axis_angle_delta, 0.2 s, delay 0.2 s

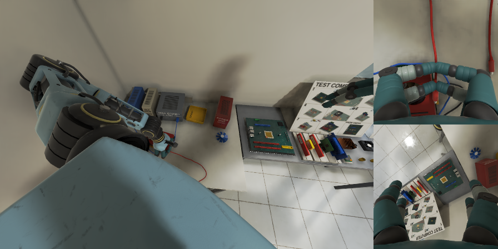R 554 -173 426, 0 0 -100, 0 100 0, 112, tips 19 -66 131, 19 66 131, -19 66 131, -19 -66 131. L 218 277 49, 4 -17 -98, -96 -28 1, 0, tips 19 5 107, 19 -5 107, -19 -6 108, -19 7 108. Base. Head 40 58. Camera 106 45 689, 40 34 -85, 64 -77 0

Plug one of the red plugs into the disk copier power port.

right position: 0.0 0.0 0.0
left position: 5.3 3.9 0.2; rotation: -0.03 0.00 -1.00 40.8; thumb: 0.0 -1.0 -0.8; index: 0.0 1.4 -1.3; middle: 0.0 1.6 -1.5; ring: 0.0 -1.5 -1.4
base: 0.0 0.0 0.0
